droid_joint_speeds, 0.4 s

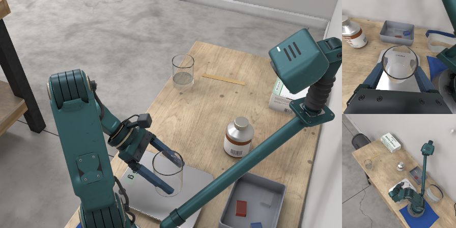R joints 2 26 137 -43 62 -16, 110 -174 81, -49 -59 -64, -77 64 0, 68. Camera -329 -17 773, 65 -23 -72, -35 -94 -2

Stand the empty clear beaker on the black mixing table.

[0.00, -0.15, -0.05, 0.06, 0.14, -0.15, 0.28]
